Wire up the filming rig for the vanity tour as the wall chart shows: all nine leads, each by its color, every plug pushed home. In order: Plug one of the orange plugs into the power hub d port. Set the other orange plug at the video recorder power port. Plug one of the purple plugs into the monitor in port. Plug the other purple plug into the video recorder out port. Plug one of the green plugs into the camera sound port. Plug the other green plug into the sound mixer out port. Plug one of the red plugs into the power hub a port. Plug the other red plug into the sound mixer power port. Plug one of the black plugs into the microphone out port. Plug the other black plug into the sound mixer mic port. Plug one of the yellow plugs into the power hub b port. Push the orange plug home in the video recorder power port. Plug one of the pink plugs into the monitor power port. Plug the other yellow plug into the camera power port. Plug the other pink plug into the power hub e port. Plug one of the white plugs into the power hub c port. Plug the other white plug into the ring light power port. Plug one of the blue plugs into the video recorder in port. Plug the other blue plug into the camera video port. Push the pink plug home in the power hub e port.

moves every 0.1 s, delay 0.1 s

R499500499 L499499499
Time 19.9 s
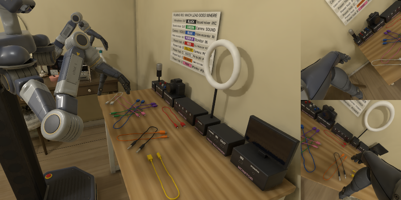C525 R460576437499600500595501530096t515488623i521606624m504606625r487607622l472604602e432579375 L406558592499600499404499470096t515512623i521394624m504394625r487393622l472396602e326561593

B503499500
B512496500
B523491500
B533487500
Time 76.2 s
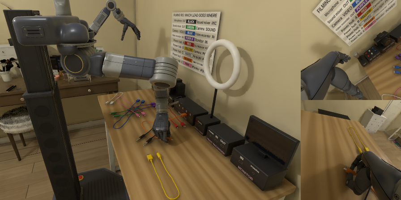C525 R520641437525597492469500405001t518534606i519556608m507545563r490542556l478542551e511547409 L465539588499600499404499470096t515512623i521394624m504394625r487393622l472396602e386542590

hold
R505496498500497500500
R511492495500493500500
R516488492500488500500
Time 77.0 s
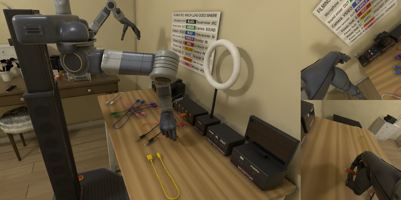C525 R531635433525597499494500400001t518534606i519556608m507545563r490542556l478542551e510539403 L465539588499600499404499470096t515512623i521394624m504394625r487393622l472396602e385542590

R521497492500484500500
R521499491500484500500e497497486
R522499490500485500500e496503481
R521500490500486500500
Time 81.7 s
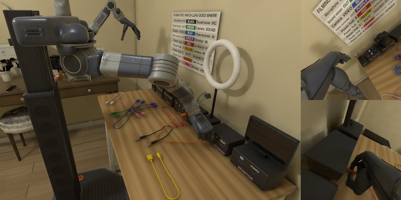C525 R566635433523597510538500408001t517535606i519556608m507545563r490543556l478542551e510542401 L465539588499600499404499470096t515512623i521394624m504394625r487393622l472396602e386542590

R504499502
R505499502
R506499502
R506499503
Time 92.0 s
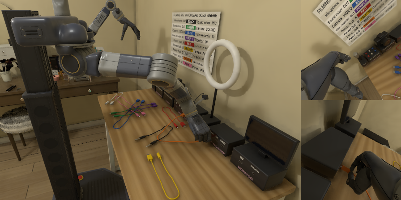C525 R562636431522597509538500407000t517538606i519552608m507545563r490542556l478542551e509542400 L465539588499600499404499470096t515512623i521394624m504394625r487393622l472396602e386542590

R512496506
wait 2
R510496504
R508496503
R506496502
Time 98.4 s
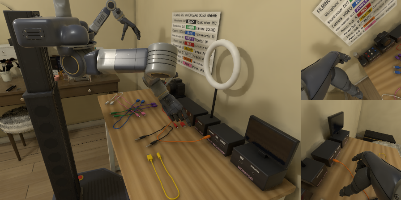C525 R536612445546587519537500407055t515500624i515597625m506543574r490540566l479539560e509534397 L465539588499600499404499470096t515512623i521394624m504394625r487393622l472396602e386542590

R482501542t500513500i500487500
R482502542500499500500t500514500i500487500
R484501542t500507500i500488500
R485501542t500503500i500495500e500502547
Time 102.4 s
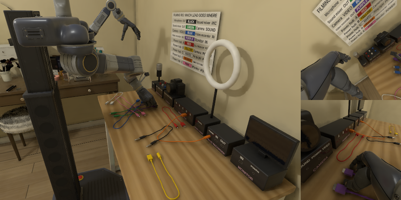C525 R506639530544587524547500412024t515519624i515574625m506543574r490540567l479539560e478559476 L465539588499600499404499470096t515512623i521394624m504394625r487393622l472396602e386542590

hold
R499500498
hold
Rt499505500i500495500
Rt499506500
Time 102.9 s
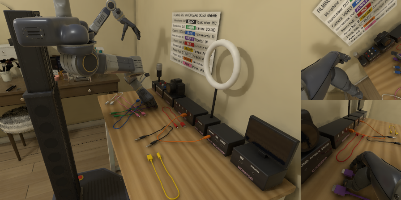C525 R506639530544587524547500412024t516519625i515574626m506543574r490540567l479539560e479559476 L465539588499600499404499470096t515512623i521394624m504394625r487393622l472396602e386542590

R500499498i500494500
Rt499505500i500494500
Rt499505500i500494500
Rt499505500i500494500
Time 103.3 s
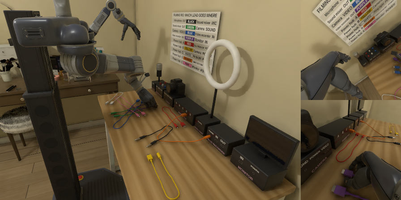C525 R506639529544587524547500412014t516526625i515566626m506543574r490540567l479539560e479559476 L465539588499600499404499470096t515512623i521394624m504394625r487393622l472396602e386542590

Rt499506500i500494500
Rt500506500i501494500
Rt500506500i501494500
R500500498t500508498i501492498r500500499l500500499
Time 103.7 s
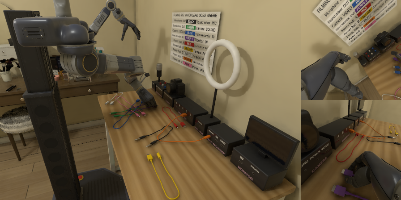C525 R506639529544587524547500412007t516530625i516561626m506543574r490540567l479539560e479559476 L465539588499600499404499470096t515512623i521394624m504394625r487393622l472396602e386542590

Rt502523492i504478491m500500497r500500497l500500498
Rt504536483i507466482l501500497
Rt504539480i506464479m500500497r500500497
Rt503531486i503470484m500500497r500500497l501501497
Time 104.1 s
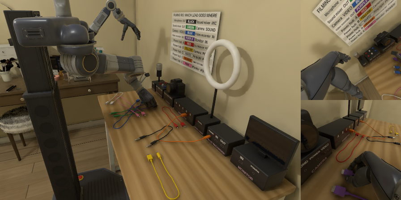C525 R506639529544587524547500412004t515532624i516559626m506543571r490540564l479539557e479559476 L465539588499600499404499470096t515512623i521394624m504394625r487393622l472396602e386542590

Rt502522491i503478490m500500497r500500497
Rt502518494i502482493m500500497r500500497l501500498
Ri500482492m500500497r500500497l500500498
Rt503518494i497482492m500500497l500500498
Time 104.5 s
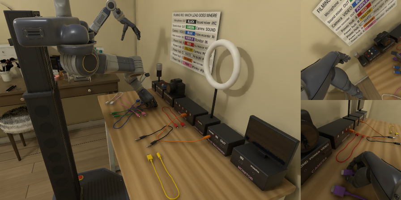C525 R506639529544587524547500412005t515532624i517560626m506543568r490540560l479539554e479559476 L465539588499600499404499470096t515512623i521394624m504394625r487393622l472396602e386542590

Rt504518494m500500497r500501497l500500498
hold
Ri503482493m500501497r500501498l500501498
hold
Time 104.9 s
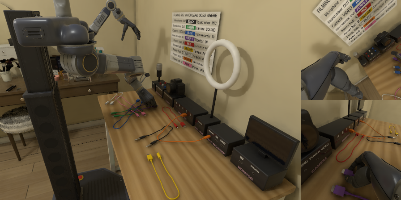C525 R506639529544587524547500412005t516532624i516560625m506544564r490541557l479540552e479559476 L465539588499600499404499470096t515512623i521394624m504394625r487393622l472396602e386542590

hold
R500490498m500501499r500501499l500501499
R501479498
R502470498
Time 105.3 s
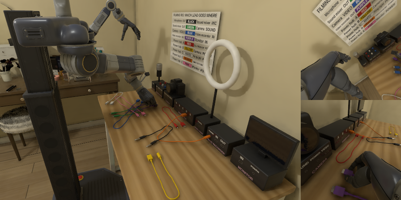C525 R506635529544587524547500412006t517532624i516560625m506545563r490542556l478541551e481556475 L465539588499600499404499470096t515512623i521394624m504394625r487393622l472396602e386542590

R502466496t501518494r499502499
R501463494501498498500t502520493i504480492
R501462493503495496500
R502462493504494495500
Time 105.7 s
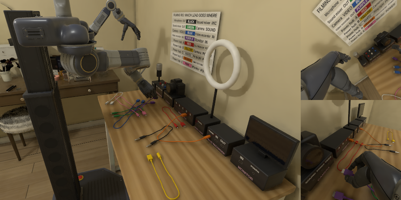C525 R507619527546585528551501414006t516532624i518560626m506545562r490543555l478542551e489546471 L465539588499600499404499470096t515512623i521394624m504394625r487393622l472396602e386542590

R502463492504493494500t501519493i501481492
R502464491505493494500t502518494
R502464489505493494500i501482493
R501463488504493494500e513479482
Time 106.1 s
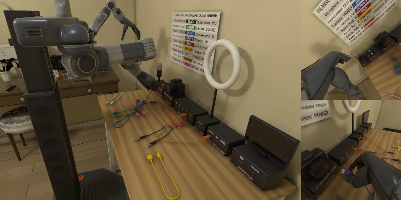C525 R508602524549578539560502420006t516531624i516560625m506545562r490543555l478542551e495534464 L465539588499600499404499470096t515512623i521394624m504394625r487393622l472396602e386542590

R501463488504493494500
R501464487505493494500
R501465486505493494500
R501468487504494494500
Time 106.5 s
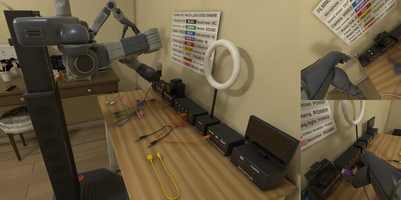C525 R509586519551570549569501427006t517531624i516560625m506545562r490543555l478542551e500524455 L465539588499600499404499470096t515512623i521394624m504394625r487393622l472396602e386542590

R500471489503495495500
R500476491503496496500t501518494
R501482493502497497500
R500491496501498498500t501522492i504478491
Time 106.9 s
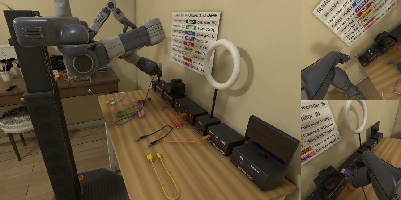C525 R509576516552565556573500432006t517531624i516560625m506545562r490543555l478542551e501516448 L465539588499600499404499470096t515512623i521394624m504394625r487393622l472396602e386542590

R500497498t502526490i505475489
Rt503530487i506471486
Rt503533485i507468483
Rt504537482i508465480
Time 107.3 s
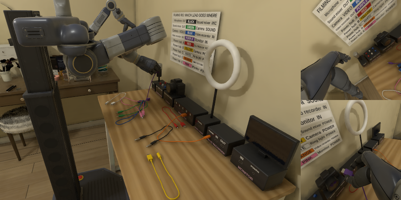C525 R510575515552564556574499432005t517532624i516559625m506545562r490543555l478542551e501516448 L465539588499600499404499470096t515512623i521394624m504394625r487393622l472396602e386542590

Rt504538481i508463479
R499499498
hold
R499499498
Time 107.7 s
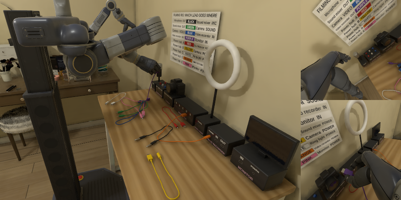C525 R509575515552564556574499432005t517533624i516560625m506545562r490543555l478542551e501516448 L465539588499600499404499470096t515512623i521394624m504394625r487393622l472396602e386542590

hold
hold
hold
hold
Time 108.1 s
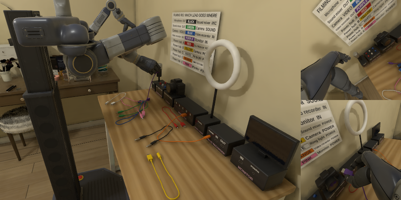C525 R509575515552564556574499432005t517533624i516560625m506545562r490543555l478542551e501516448 L465539588499600499404499470096t515512623i521394624m504394625r487393622l472396602e386542590

hold
hold
hold
hold
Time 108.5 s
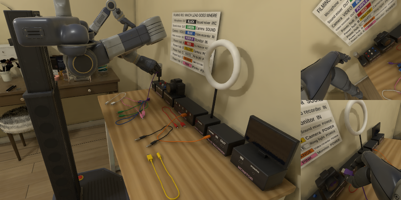C525 R509575515552564556574499432005t517533624i516560625m506545562r490543555l478542551e501516448 L465539588499600499404499470096t515512623i521394624m504394625r487393622l472396602e386542590

hold
hold
hold
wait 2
R499493497502499500500
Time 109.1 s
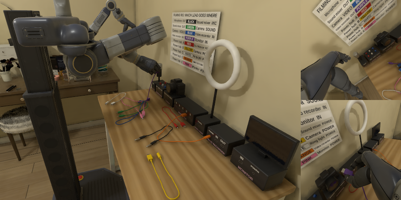C525 R509575515552564556574499432005t517533624i516560625m506545562r490543555l478542551e501516448 L465539588499600499404499470096t515512623i521394624m504394625r487393622l472396602e386542590

R499486495503498499500t503537481i508463478
R499480493504497497500
R500475492505496496500
R500473491505496496500
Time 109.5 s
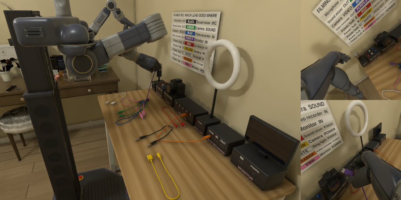C525 R509568514552560561576500435005t516533624i516560625m506545562r490543555l478542551e502510442 L465539588499600499404499470096t515512623i521394624m504394625r487393622l472396602e386542590

R499473492505496496500
R499474492505497496500e502494482
R500475491506497496500e506503480
R500475491506496496500e508505479
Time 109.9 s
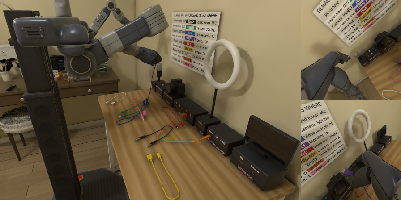C525 R509556511551552568580501440005t516533624i516560625m506545562r490543555l478542551e503507434 L465540588499600499404499470096t515512623i521394624m504394625r487393622l472396602e386542590

R499474491505496496500e507504480
R498474490505496496500
R497474490506496496500e503501481
R497473491506496496500e506508482
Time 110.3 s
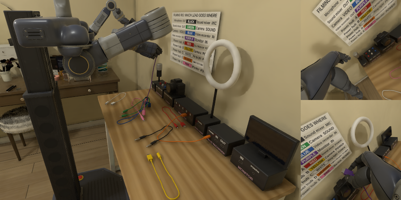C525 R509545507550543575583501445005t516533624i516560625m506545562r490543555l478542551e505508425 L465539588499600499404499470096t515512623i521394624m504394625r487393622l472396602e386542590

R499473491505497496500e506511483
R499473491505497496500e505510483
R499474491506496496500
R499476492506496497500
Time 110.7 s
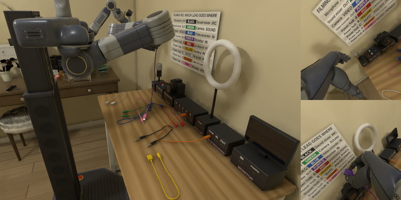C525 R509533504547534581586500450005t516533624i516560625m506545562r490543555l478542551e506511417 L465539588499600499404499470096t515512623i521394624m504394625r487393622l472396602e386542590

R499478492505497497500e502504486
R499482494503498497500
R500487495502498498500
R500493497502499499500
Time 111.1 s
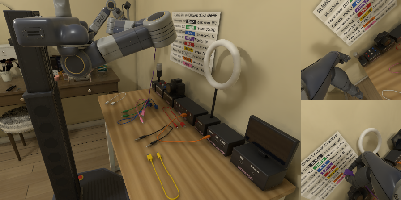C525 R509524502545527585588499453005t515533624i516560625m506545562r490543555l478542551e506512411 L465539588499600499404499470096t515512623i521394624m504394625r487393622l472396602e386542590

hold
hold
hold
hold
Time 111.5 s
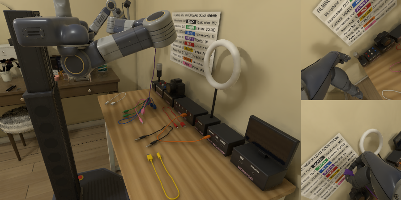C525 R509523501545526585589500454005t515533624i516560625m506545562r490543555l478542551e506512411 L465539588499600499404499470096t515512623i521394624m504394625r487393622l472396602e386542590

hold
hold
hold
hold
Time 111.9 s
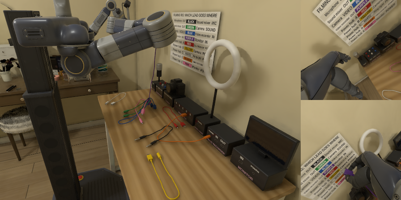C525 R509523501545526585589500454005t515533624i516560625m506545562r490543555l478542551e506512411 L465539588499600499404499470096t515512623i521394624m504394625r487393622l472396602e386542590

hold
hold
hold
hold
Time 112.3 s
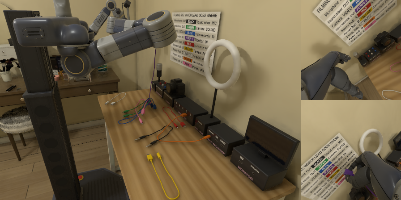C525 R509523501545526585589500454005t515533624i516560625m506545562r490543555l478542551e506512411 L465539588499600499404499470096t515512623i521394624m504394625r487393622l472396602e386542590

hold
hold
hold
hold
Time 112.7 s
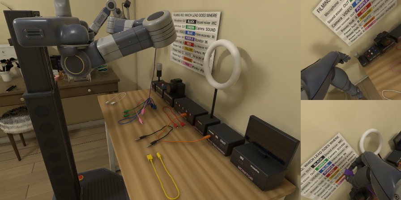C525 R509523501545526585589500454005t515533624i516560625m506545562r490543555l478542551e506512411 L465539588499600499404499470096t515512623i521394624m504394625r487393622l472396602e386542590

hold
hold
hold
R498499498500499500500t506536482
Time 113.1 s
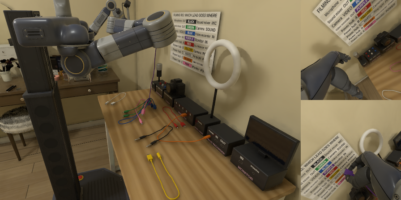C525 R509523501545526585589500454005t515533624i516560625m506545562r490543555l478542551e506512411 L465539588499600499404499470096t515512623i521394624m504394625r487393622l472396602e386542590

R494499497498497500500e502507496
R490498495497494500500
R487497492495490501500e501509484
R484497491494488501500
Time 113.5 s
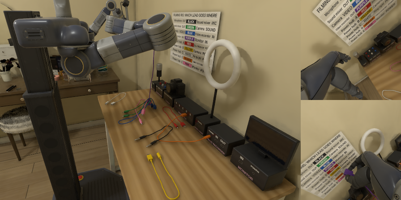C525 R505522500536531588593498462005t515533624i516559625m506545562r490543555l478542551e507514407 L465539588499600499404499470096t515512623i521394624m504394625r487393622l472396602e386542590

R483497491494487501500
R483496491493487501500
R483495491493487501500
R482496491494486501500
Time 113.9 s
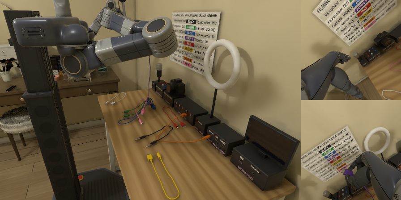C525 R497521497518540590598497481005t516533624i516559625m506545562r490543555l478542551e506517398 L465539588499600499404499470096t515512623i521394624m504394625r487393622l472396602e386542590

R483496491494486501500
R484496491493487500500
R483496492493487500500
R483496493494487501500
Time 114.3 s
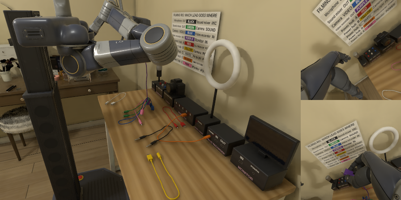C525 R489520493500550587600497502005t516533624i516559625m506545562r490543555l478542551e505522391 L465539588499600499404499470096t515512623i521394624m504394625r487393622l472396602e386542590

R484496493494488501500
R486496493495489501500
R488497494496491501500
R491498495497493501500
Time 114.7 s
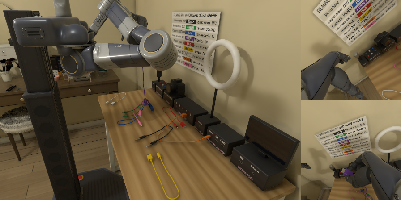C525 R482519490485556581598499519005t516533624i516559625m506545562r490543555l478542551e505525389 L465539588499600499404499470096t515512623i521394624m504394625r487393622l472396602e386542590

R495499497
hold
hold
hold
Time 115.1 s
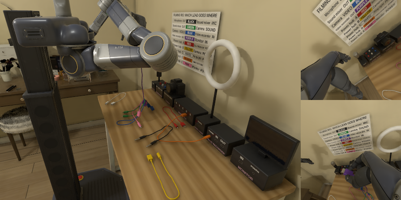C525 R481519490482557580598500522005t516533624i516559625m506545562r490543555l478542551e505526389 L465539588499600499404499470096t515512623i521394624m504394625r487393622l472396602e386542590

hold
hold
hold
hold
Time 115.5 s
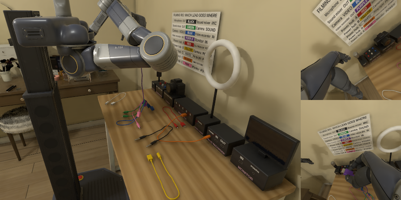C525 R481519490482557580598500522005t516533624i516559625m506545562r490543555l478542551e505526389 L465539588499600499404499470096t515512623i521394624m504394625r487393622l472396602e386542590

hold
hold
hold
hold
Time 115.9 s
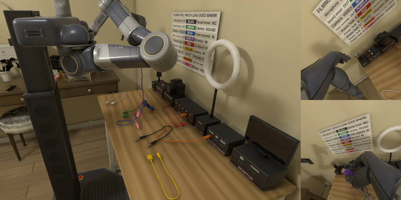C525 R481519490482557580598500522005t516533624i516559625m506545562r490543555l478542551e505526389 L465539588499600499404499470096t515512623i521394624m504394625r487393622l472396602e386542590

hold
hold
hold
hold
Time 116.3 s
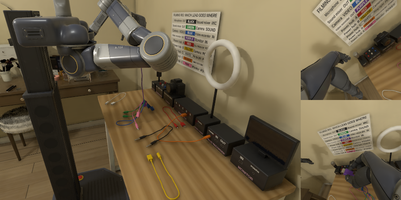C525 R481519490482557580598500522005t516533624i516559625m506545562r490543555l478542551e505526389 L465539588499600499404499470096t515512623i521394624m504394625r487393622l472396602e386542590

hold
hold
hold
hold
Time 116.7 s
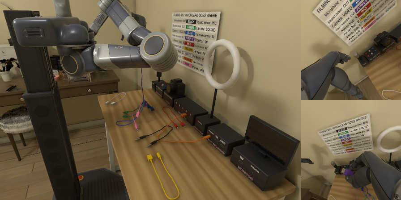C525 R481519490482557580598500522005t516533624i516559625m506545562r490543555l478542551e505526389 L465539588499600499404499470096t515512623i521394624m504394625r487393622l472396602e386542590

hold
hold
hold
hold
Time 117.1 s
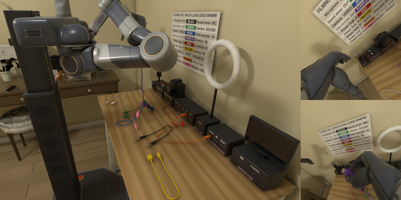C525 R481519490482557580598500522005t516533624i516559625m506545562r490543555l478542551e505526389 L465539588499600499404499470096t515512623i521394624m504394625r487393622l472396602e386542590

hold
hold
hold
hold
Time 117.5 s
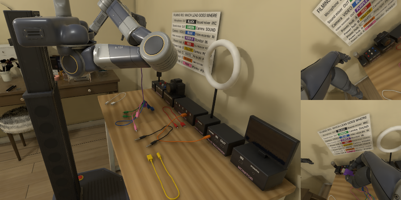C525 R481519490482557580598500522005t516533624i516559625m506545562r490543555l478542551e505526389 L465539588499600499404499470096t515512623i521394624m504394625r487393622l472396602e386542590

hold
hold
hold
hold
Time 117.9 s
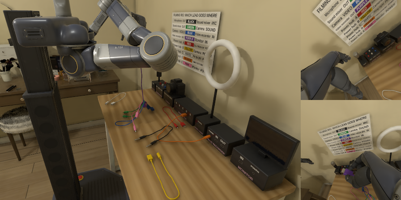C525 R481519490482557580598500522005t516533624i516559625m506545562r490543555l478542551e505526389 L465539588499600499404499470096t515512623i521394624m504394625r487393622l472396602e386542590

hold
hold
hold
hold
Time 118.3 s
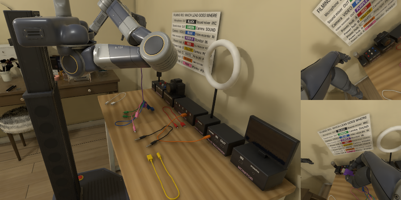C525 R481519490482557580598500522005t516533624i516559625m506545562r490543555l478542551e505526389 L465539588499600499404499470096t515512623i521394624m504394625r487393622l472396602e386542590

hold
hold
hold
hold
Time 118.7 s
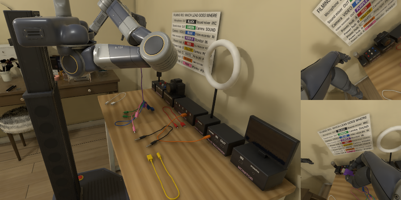C525 R481519490482557580598500522005t516533624i516559625m506545562r490543555l478542551e505526389 L465539588499600499404499470096t515512623i521394624m504394625r487393622l472396602e386542590

hold
hold
hold
hold
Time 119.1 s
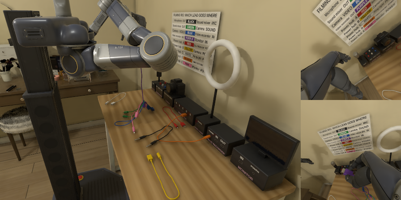C525 R481519490482557580598500522005t516533624i516559625m506545562r490543555l478542551e505526389 L465539588499600499404499470096t515512623i521394624m504394625r487393622l472396602e386542590

hold
hold
hold
hold
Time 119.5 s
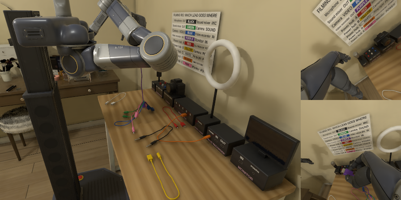C525 R481519490482557580598500522005t516533624i516559625m506545562r490543555l478542551e505526389 L465539588499600499404499470096t515512623i521394624m504394625r487393622l472396602e386542590

hold
hold
hold
hold
